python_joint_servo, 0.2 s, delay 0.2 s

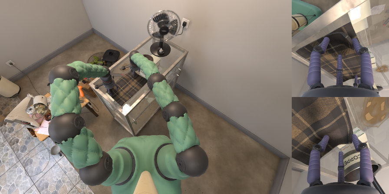R joints -13 88 4 29 -23 54 69, 756 42 28, 20 6 -98, 70 69 18, 66. L joints 8 43 25 76 -34 38 -27, 576 230 29, 0 0 -100, 72 70 0, 66. Torso joints 442. Camera 41 -3 925, 45 -3 -89, -7 -100 0
right.servo_j([-0.226, 1.531, 0.070, 0.498, -0.401, 0.938, 1.210])
right.gripper.move(0.066)
left.servo_j([0.148, 0.743, 0.445, 1.329, -0.592, 0.657, -0.470])
left.gripper.move(0.066)
torso.move(0.442)

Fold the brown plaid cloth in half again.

right.servo_j([-0.230, 1.528, 0.070, 0.499, -0.404, 0.945, 1.214])
right.gripper.move(0.068)
left.servo_j([0.148, 0.737, 0.441, 1.332, -0.582, 0.662, -0.480])
left.gripper.move(0.068)
